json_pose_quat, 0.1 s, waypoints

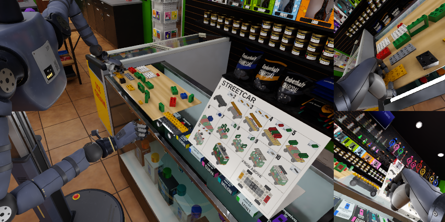R 451 -51 74, 78 37 -50, 45 22 87, 0, tips 21 44 80, 18 47 124, 6 43 74, -10 40 66, -22 39 60. L 225 614 4, 1 1 -100, -84 -55 -2, 16, tips 17 -25 106, 18 -67 108, 6 -44 74, -10 -40 66, -21 -39 60. Base. Camera 511 -748 674, 2 82 -58, 100 -3 0
{"right": {"position": [0.451, -0.051, 0.074], "rotation": [0.269, 0.464, 0.732, 0.421], "gripper": 0.000, "thumb": [0.021, 0.044, 0.080], "index": [0.018, 0.047, 0.124], "middle": [0.006, 0.043, 0.074], "ring": [-0.010, 0.040, 0.066], "little": [-0.022, 0.039, 0.060]}, "left": {"position": [0.225, 0.614, 0.004], "rotation": [0.010, -0.880, 0.475, -0.003], "gripper": 0.016, "thumb": [0.017, -0.025, 0.106], "index": [0.018, -0.067, 0.108], "middle": [0.006, -0.044, 0.074], "ring": [-0.010, -0.040, 0.066], "little": [-0.021, -0.039, 0.060]}, "base": [0.000, 0.000, 0.000]}

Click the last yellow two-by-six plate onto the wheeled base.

{"right": {"position": [0.452, -0.050, 0.073], "rotation": [0.269, 0.462, 0.732, 0.422], "thumb": [0.021, 0.045, 0.080]}, "left": {"rotation": [0.009, -0.880, 0.475, -0.003], "gripper": 0.015, "index": [0.018, -0.065, 0.107], "middle": [0.006, -0.044, 0.071], "ring": [-0.010, -0.040, 0.064], "little": [-0.021, -0.039, 0.057]}}
